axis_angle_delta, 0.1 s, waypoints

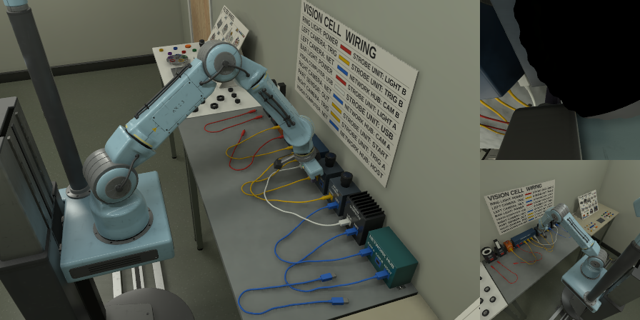R 664 43 41, 29 0 -96, 0 -100 0, 17. Base. Camera 164 -847 863, 22 76 -61, 96 -29 -1

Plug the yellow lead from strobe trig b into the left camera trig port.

position: -0.2 0.0 0.7; rotation: -0.37 -0.42 -0.83 1.0
base: 0.0 -0.1 0.0
